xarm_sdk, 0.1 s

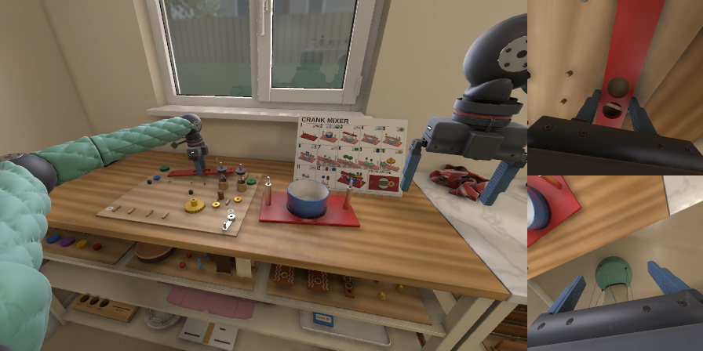R 556 -147 261, 0 0 -100, 0 -100 0, 110. L 825 612 32, 0 -8 -100, 93 36 -2, 50. Base. Camera 146 36 461, 82 33 -48, 37 -93 0
right.set_servo_cartesian([556.4, -146.8, 261.2, 179.9, 0.1, 0.0])
right.set_gripper_position(850)
left.set_servo_cartesian([825.3, 611.9, 31.6, -178.7, 4.2, 111.2])
left.set_gripper_position(385)
base.move(0.0, 0.0, 0.0)

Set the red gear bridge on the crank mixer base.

right.set_servo_cartesian([556.4, -146.7, 261.3, 179.9, 0.1, 0.0])
left.set_servo_cartesian([825.7, 612.6, 43.7, -178.8, 3.2, 111.2])
left.set_gripper_position(307)
